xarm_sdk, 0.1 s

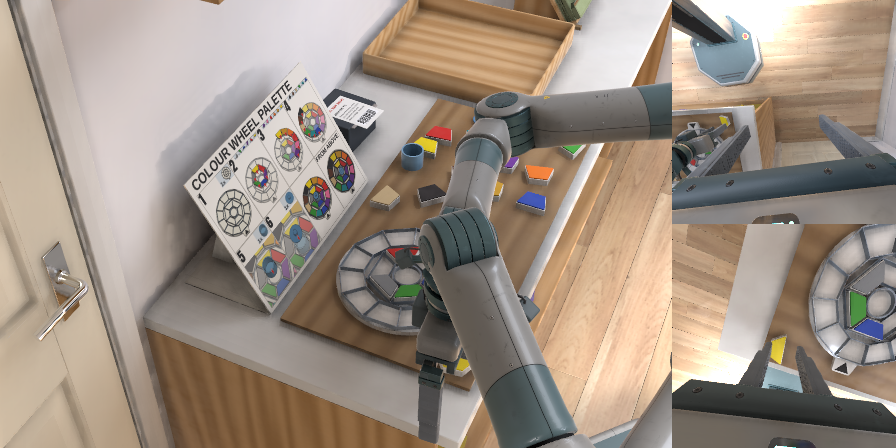R 473 152 67, 0 -1 -100, 13 -99 1, 44. L 404 448 333, 0 0 -100, 0 100 0, 128. Base. Camera 236 1160 1302, 29 -67 -68, -93 -38 -3
right.set_servo_cartesian([473.4, 151.6, 67.0, 179.5, -0.2, 7.3])
right.set_gripper_position(295)
left.set_servo_cartesian([403.9, 447.6, 333.3, -179.9, -0.1, -179.9])
left.set_gripper_position(850)
base.move(0.0, 0.0, 0.0)

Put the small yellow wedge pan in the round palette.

right.set_servo_cartesian([460.2, 164.3, 54.0, 180.2, 0.0, 5.3])
left.set_servo_cartesian([404.1, 447.3, 333.3, -180.0, -0.1, -179.9])
